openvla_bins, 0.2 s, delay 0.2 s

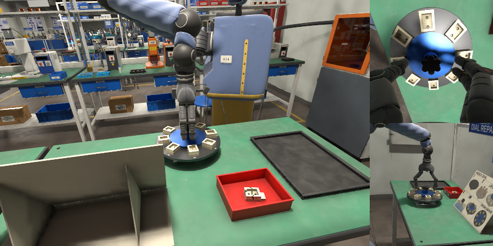R 10 12 754, 5 89 46, 2 45 -89, 109, tips 0 -66 176, 15 65 178, -15 65 178. Camera 473, -4 -89 -46

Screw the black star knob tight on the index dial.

127 119 124 128 128 128 183 128 128 128 128 128 128 128 128 128
